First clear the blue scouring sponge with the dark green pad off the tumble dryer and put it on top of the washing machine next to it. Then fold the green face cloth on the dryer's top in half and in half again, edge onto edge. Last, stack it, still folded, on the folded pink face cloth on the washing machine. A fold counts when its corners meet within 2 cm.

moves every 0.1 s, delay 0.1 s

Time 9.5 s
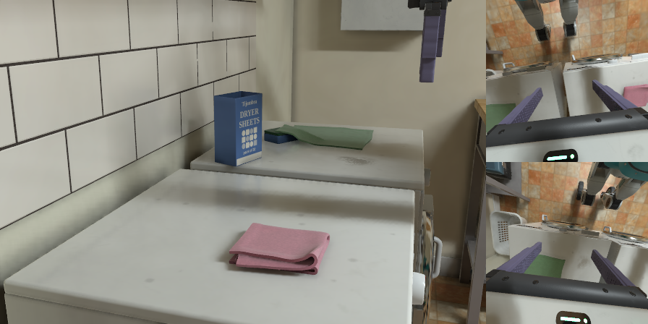C515 R623523594500600500469500405128e696465611 L590529512500600500469500405128e603473439

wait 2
R498501502500501501500
R496502504499502503500
R493503506498503504500
R490504508497504506500
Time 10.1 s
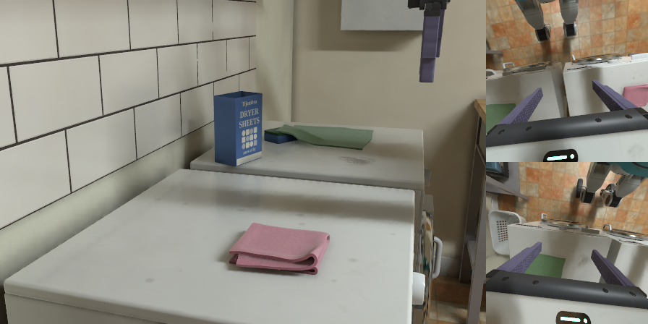C515 R622524596496600499467498406128e697466612 L590529512500600500469500405128e603474439

R488506511496506507500
R486507514495508509500
R483507518495509511500
R480508520495510512500e513514510
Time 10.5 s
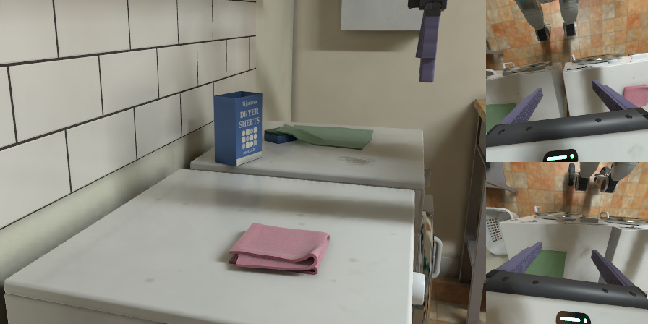C515 R616527602483598493458486410128e701472617 L590529512500600500469500405128e603474439

R479509523494511513500e514516511
R478509526493512515500e516520513
R478510530492513516500e518524513
R478512533492514517500e518527513
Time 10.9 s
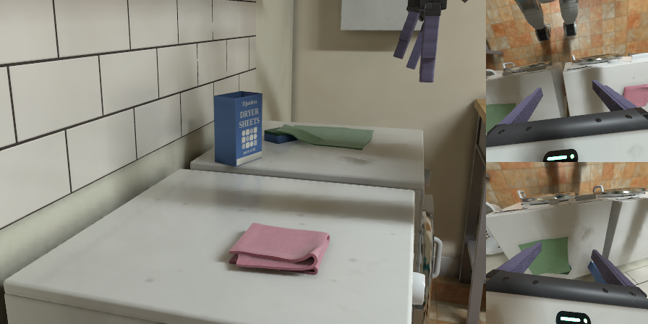C515 R606531613461591488447467422128e707480622 L590529512500600500469500405128e603474439

R478512536492515518500e519531513
R479512539491516519500e519534512
R481514541491517519500e520536510
R483516542491518520500e520539508
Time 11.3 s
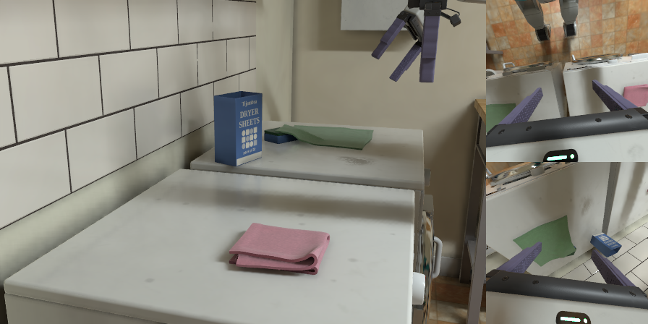C515 R597537630435575489443442441128e715494627 L590529512500600500469500405128e603473439

R486518543490518520500e519542506
R490522546491519520500e520545503
R496528550494520518500e516544501
R500534548498519515500e513539499
